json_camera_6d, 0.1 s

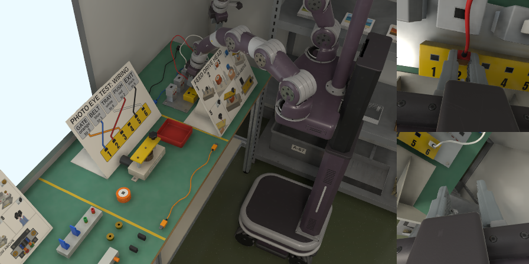R 83 -500 2062, -10 40 91, -33 -88 35, 40. L -33 -239 2116, -21 60 77, 46 -64 62, 17. Base. Camera 1456, 1 -68 -73
{"right": {"position": [0.083, -0.500, 2.062], "rotation": [-0.940, 0.262, -0.219, -0.327, -0.876, 0.354], "gripper": 0.040}, "left": {"position": [-0.033, -0.239, 2.116], "rotation": [-0.863, -0.487, 0.138, 0.459, -0.638, 0.618], "gripper": 0.017}, "base": [0.000, 0.000, 0.000]}

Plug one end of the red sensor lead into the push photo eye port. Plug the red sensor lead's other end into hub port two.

{"right": {"position": [0.083, -0.501, 2.062], "rotation": [-0.940, 0.262, -0.220, -0.327, -0.876, 0.355], "gripper": 0.040}, "left": {"position": [-0.032, -0.233, 2.118], "rotation": [-0.864, -0.485, 0.136, 0.458, -0.644, 0.612], "gripper": 0.000}, "base": [0.000, 0.000, -0.001]}
